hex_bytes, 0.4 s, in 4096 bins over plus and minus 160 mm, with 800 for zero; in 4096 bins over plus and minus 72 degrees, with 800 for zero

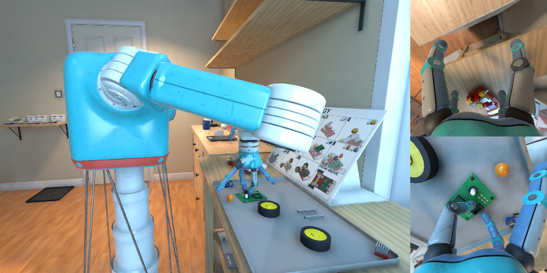R 129 279 628, 0 100 0, -28 0 96, 19, tips 0 -16 124, 96 0 109, 0 16 123, -95 0 110. L 189 198 1114, 0 100 0, 85 0 53, 126, tips 0 73 123, 72 0 123, 0 -73 123, -72 0 123. Base. Camera 1111, 0 17 98, 100 1 0

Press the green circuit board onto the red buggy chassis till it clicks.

805809819800800800EB080083D7FC8008008008007BC7FE811800811800800800800800800000800800800800800800800800800800800800800800800
